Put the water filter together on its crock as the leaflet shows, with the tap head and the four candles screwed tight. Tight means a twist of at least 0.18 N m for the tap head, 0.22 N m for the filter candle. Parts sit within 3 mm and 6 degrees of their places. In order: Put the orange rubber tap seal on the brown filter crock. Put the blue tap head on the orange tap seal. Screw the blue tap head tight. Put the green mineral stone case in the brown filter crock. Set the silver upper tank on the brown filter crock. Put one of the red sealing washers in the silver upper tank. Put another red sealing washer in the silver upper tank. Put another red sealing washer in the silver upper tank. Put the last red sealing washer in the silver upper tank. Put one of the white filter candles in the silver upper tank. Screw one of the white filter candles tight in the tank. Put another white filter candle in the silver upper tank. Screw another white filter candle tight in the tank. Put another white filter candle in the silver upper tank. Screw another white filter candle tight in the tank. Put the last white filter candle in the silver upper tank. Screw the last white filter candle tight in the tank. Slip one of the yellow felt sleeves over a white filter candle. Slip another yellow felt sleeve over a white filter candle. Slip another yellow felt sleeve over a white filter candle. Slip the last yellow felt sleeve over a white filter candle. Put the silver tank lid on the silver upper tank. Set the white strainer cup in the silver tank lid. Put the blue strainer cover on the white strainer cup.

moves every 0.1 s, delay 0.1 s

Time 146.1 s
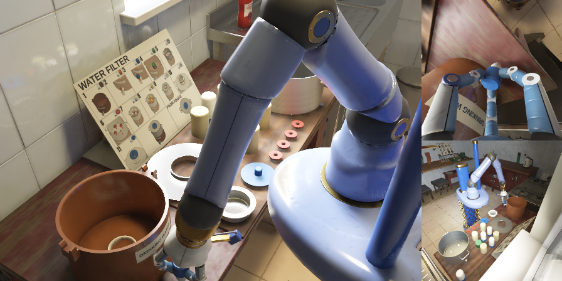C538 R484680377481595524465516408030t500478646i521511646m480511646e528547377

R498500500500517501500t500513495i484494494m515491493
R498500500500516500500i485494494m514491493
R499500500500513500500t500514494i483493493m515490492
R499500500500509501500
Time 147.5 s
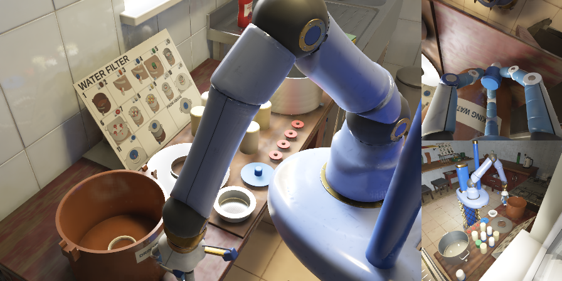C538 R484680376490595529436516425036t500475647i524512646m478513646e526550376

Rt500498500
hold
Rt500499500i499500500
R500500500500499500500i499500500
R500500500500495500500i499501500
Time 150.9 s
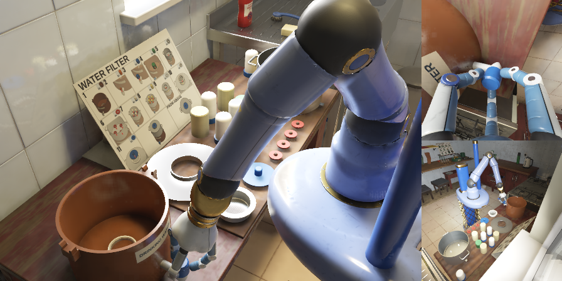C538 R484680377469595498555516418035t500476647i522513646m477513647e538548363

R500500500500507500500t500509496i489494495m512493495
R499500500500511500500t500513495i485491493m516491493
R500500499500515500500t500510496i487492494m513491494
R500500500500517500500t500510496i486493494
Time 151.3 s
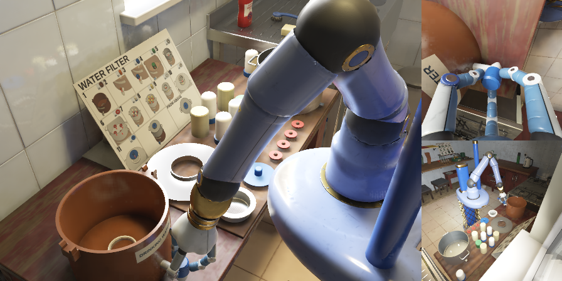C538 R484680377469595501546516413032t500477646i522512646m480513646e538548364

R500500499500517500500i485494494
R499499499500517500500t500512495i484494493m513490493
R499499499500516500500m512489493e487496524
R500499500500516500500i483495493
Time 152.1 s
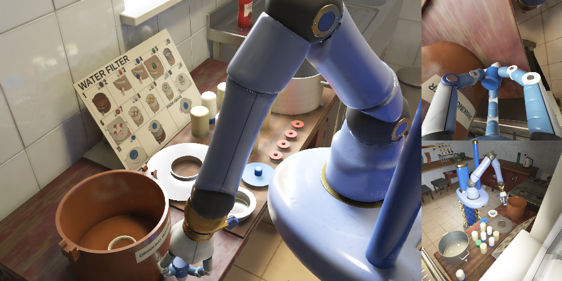C538 R484680377474595516499516401031t500477646i522509645m482515645e530546378

R499500500500517500500i481500493m508484494
R499500500500517500500
R500500500500518501500i480502493m507482494
R500500500500518501500i479504493m506481494
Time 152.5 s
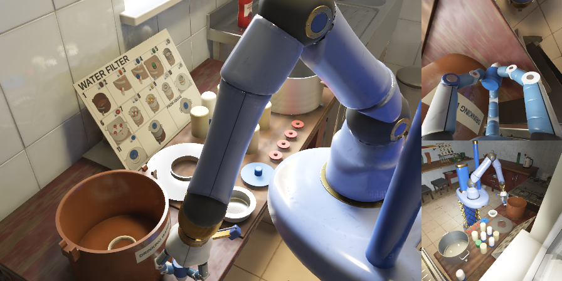C538 R484680377479595522475516405030t500478646i523507645m483516645e528547378

R498499500500517500500
R498499501500517500500t501512495i481506494m506479494
R498500501500518501500
R498500501500516501500
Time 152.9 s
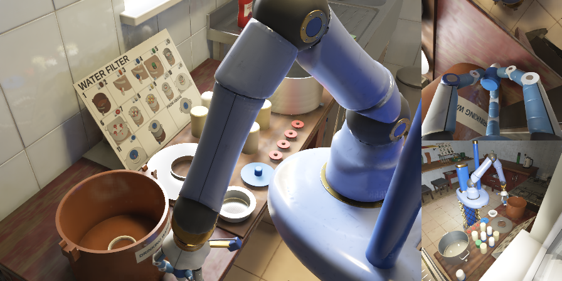C538 R485680376485595527452516414030t500477646i521507645m483517645e526548378

R497499502500513500500
R499499503500509500500
hold
Rt501514494i485500495
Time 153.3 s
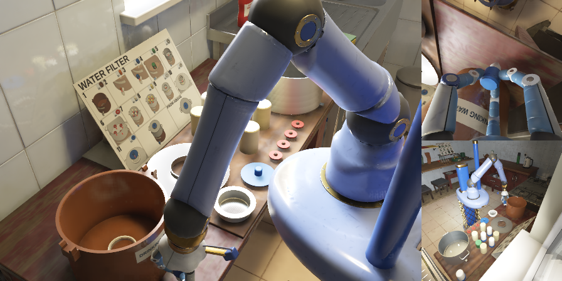C538 R484680376489595529438516424030t500476647i518512645m485517645e525549378

R499500503
Rt501513494i488497496m505483495
Rt500506497i494500498m503495498
Rt500499500i499500500m499500500
Ri500501500
Rt500498500i500501500m497499501
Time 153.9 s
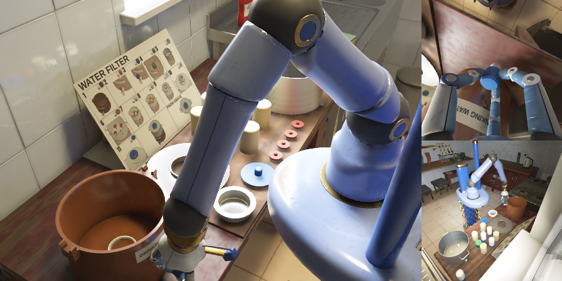C538 R484680376490595529437516424032t500475646i520512645m486519644e525549378

Rt500498500i500502500m496499501
Rt500497500i501502500m496500500
Ri500502500m497500500
hold
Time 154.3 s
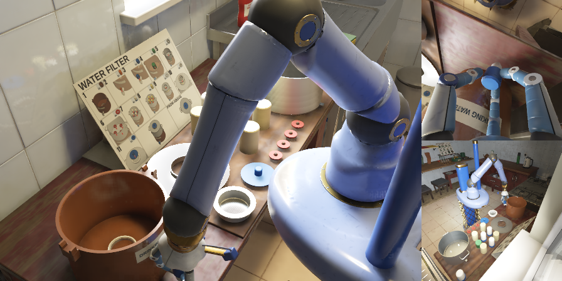C538 R484680376490595529436516425037t500473647i523513645m482519645e525549378

R500500500i499502499
hold
R500498500
R500496500
R500491500500499500500i499500500
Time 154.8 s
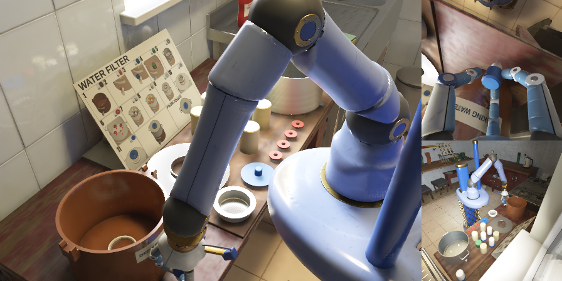C538 R484680377490595529436516425039t500471647i523516645m481519645e525549378

R501486500501498499500i499499500
R502480500500497499500
R502474500499498499500i500499500
R505467504496499499500t500499500i501499501m498499501
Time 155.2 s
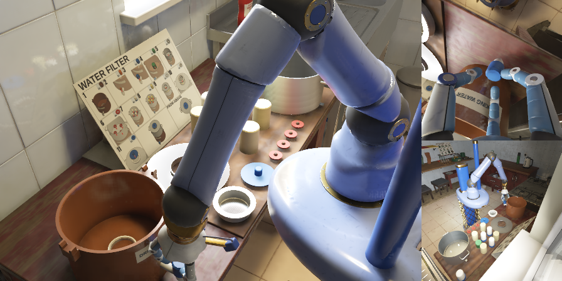C538 R485672376489595529439516423039t500471647i522515645m481519645e528546381

R508462509493501498500i502500501m496497501
R512464518491503498500i502500501m495497501
R513470527491506498500i502500501m496497501
R513479536493508499500
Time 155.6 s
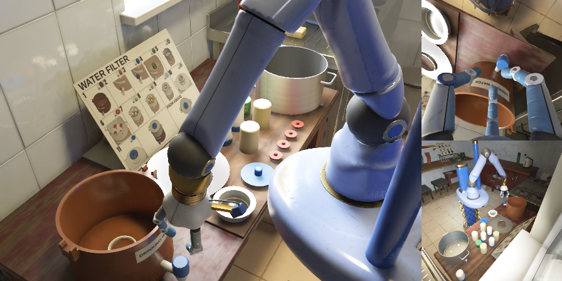C538 R489657382492598518437509423041t500470647i524515646m477516646e538535393

R513489542495509499500
R513494544496510499500m499500500
R514496544497510499500i501500500
R514496544498510499500
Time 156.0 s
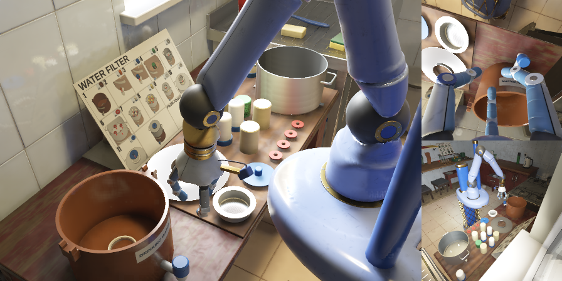C538 R494652400494599511427504432042t500470647i525514646m475515647e548529404

R513496545498510499500
R512495545497510499500
R511493544497510500500
R511494543498510500500
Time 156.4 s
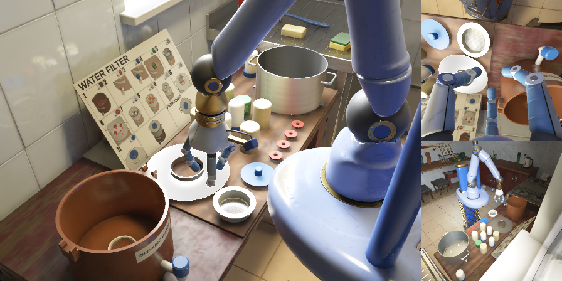C538 R500650419497600507417501444043t500470647i526514646m475515647e554527410

R512496542498510499500
R511497543498510499500
R510497544498510499500
R510497545499510499500
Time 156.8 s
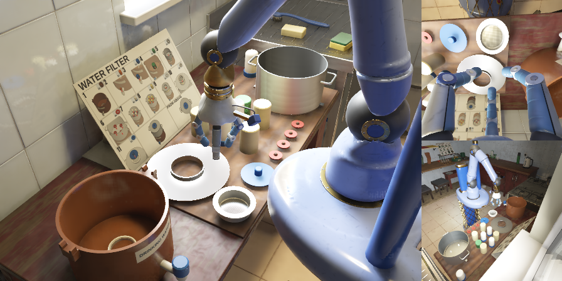C538 R504648438498600504410500457043t500470647i526514646m475515647e557527415

R512498547499511499500
R512498546499511499500
R512497545499510499500
R512499544500510499500
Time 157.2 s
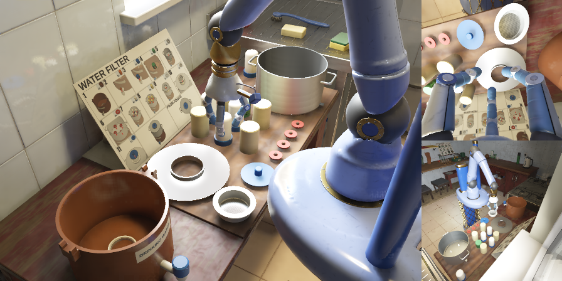C538 R509647458500600501404500472043t500470647i526514646m475515647e556528422

R513501546500511499500
R512502546500510500500
R511502546501510500500e490509519
R510502544501511500500e489511519
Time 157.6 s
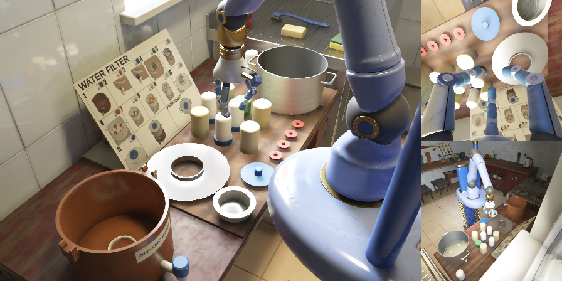C538 R514648478501600500401500487043t500470647i526514646m475515647e553531430

R509503543501511500500
R509504544501511500500
R511504544501510500500
R511503544501510500500
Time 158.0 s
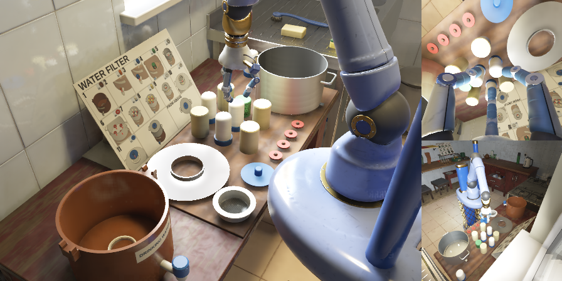C538 R518649497501600500400501503043t500470647i526514646m475515647e548536440

R511501544501511500500
R510500543501511500500
R510501544501511500500
R510502545501510500500
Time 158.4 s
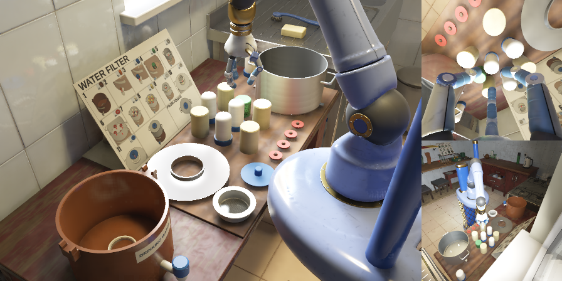C538 R522650517501600500402501520043t500470647i526514646m475515647e546544451

R510503544501510501500
R509509537501509501500
R508518528501507500500
R504523517501505500500
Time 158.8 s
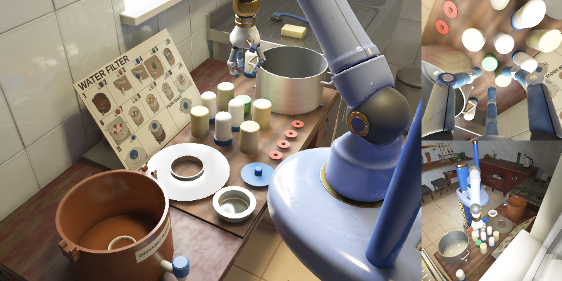C538 R527653534501600499406501533043t500470647i526514646m475515647e546554463

R501524507
R500518501
R500511499
R500506499
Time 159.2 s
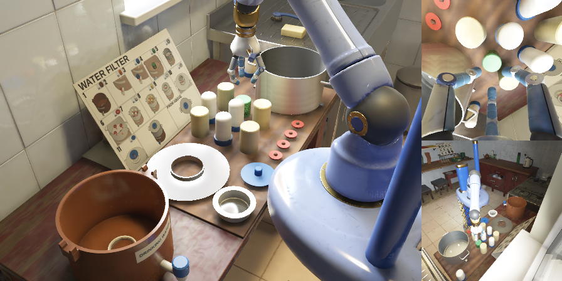C538 R527662537501600500407501536043t500470647i526514646m475515647e545561469

R500502499
hold
hold
R500501500t500499500i501501500m499500500
R500504501t500493500i506504500m494503500
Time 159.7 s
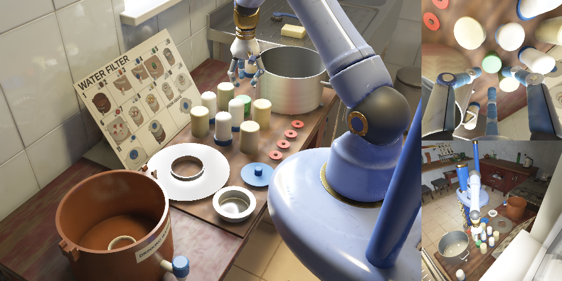C538 R527663537501600500407501536043t500470647i526514646m475515647e544561469

R500508501t500488500i510506500m490506500
R499513501m491505500
R500518501
R501520502
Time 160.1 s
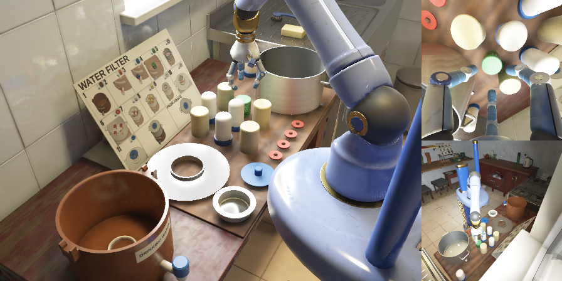C538 R527666538501600500407501536062t500460647i534519646m466520647e544563470

R501521502
R501522501
R500519500
R499515500
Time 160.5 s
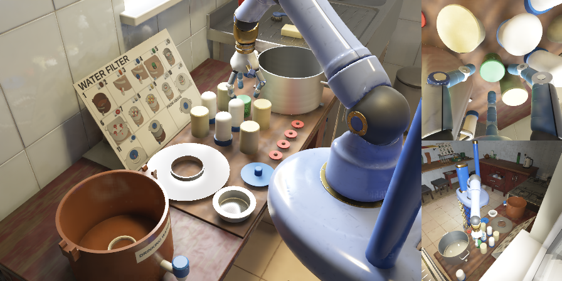C538 R527676538501600500407501536067t500458647i536521646m464521647e543569473

R500511500
R500507501
hold
R500501500
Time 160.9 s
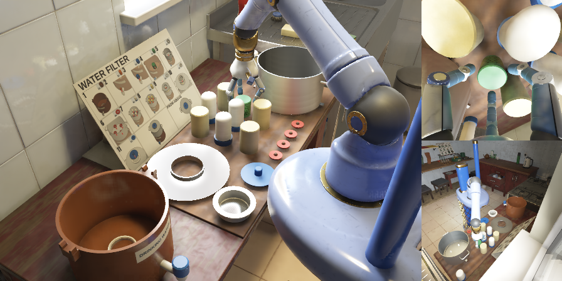C538 R527681539501600500407501536067t500458647i536521646m464521647e543572475

hold
hold
Rt500503500i498499500m502498500
Rt500505500i496498500m504497500
Rt500505500
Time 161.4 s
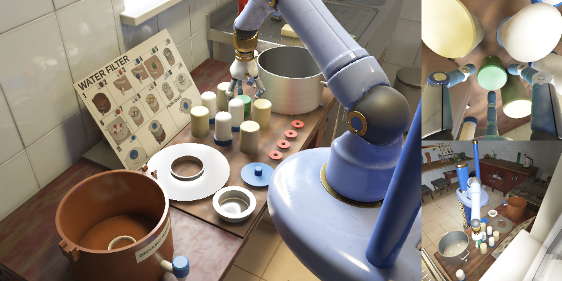C538 R527682539501600500407501536066t500459647i535520646m464520647e543572475

Rt500505500i496498500m505498500
Rt500505500i496498500m505498500
Rt500505500i496498500m505498500
Rt500501500i501500500m504497500
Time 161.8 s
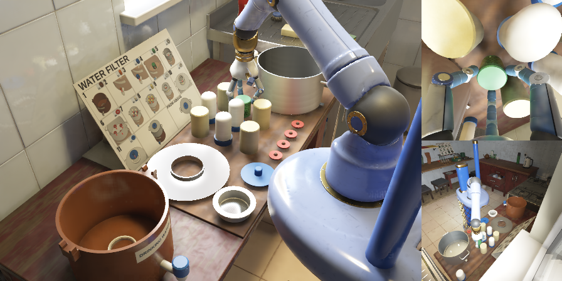C538 R527682539501600500407501536055t500465647i531518646m470518647e543572475

Rt500502500i500499500m501499500
Rt500507498i493495498m506496498
Rt500512496i485491495m512493495
Rt500515495i482489493m517490493
R500499500
R500496500e497499498
R500492499
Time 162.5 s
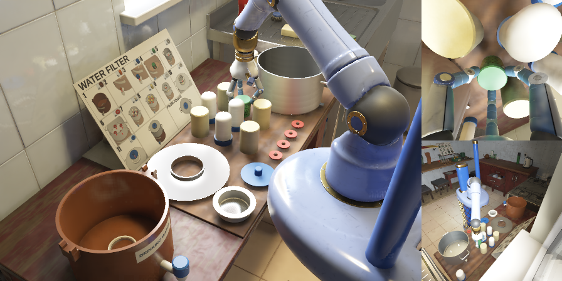C538 R527681539501600500407501536050t500467647i530518646m473516646e543572475

R499487499
R498481500
R499475501
R500471500
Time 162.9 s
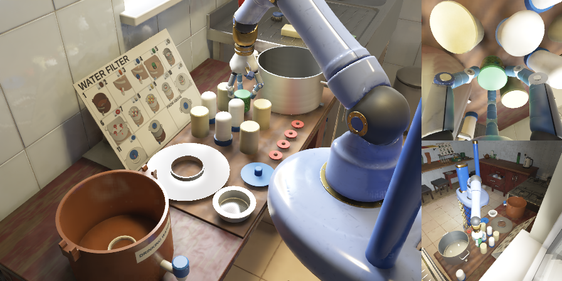C538 R526675538501600500407501536050t500467647i530518646m473516646e542569473

R500466500
R500461500
R500457498499500500500
R499455496499499500500
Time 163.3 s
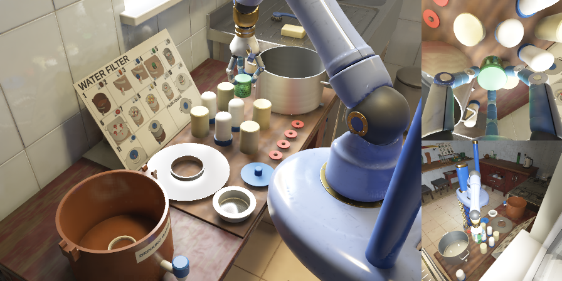C538 R527659538501600500407501536050t500467647i530518646m473516646e544562469

R496454492500497500500
R492457486500495500500
R486467476499493500500
R481478467499490500500
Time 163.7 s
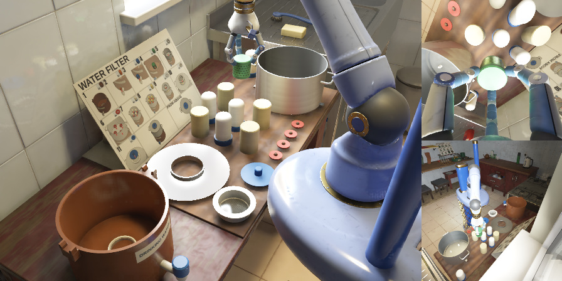C538 R524640534500600501405500531050t500467647i530518646m473516646e547552462

R479488462500488500500
R479494460500487499500
R478497460499487499500
R477499459499487500500
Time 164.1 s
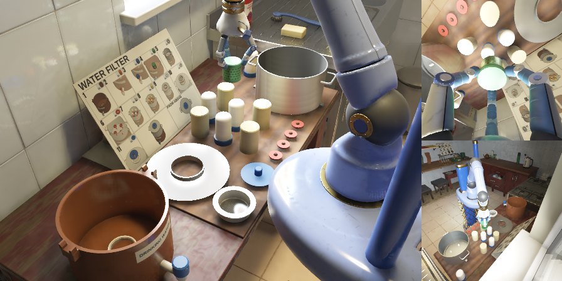C538 R515636517501600501401501513050t500467647i530518646m473516646e547543450

R477498459499487500500e497488477
R477496458499487500500
R477496459499487500500
R479496461499487500500
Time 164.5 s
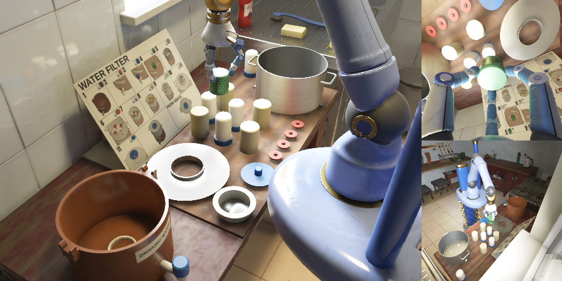C538 R505635498501600501400501493050t500467647i530518646m473516646e546537440

R479497459499487500500
R478497457500487500500
R479496458500488500500
R479495459499488500500
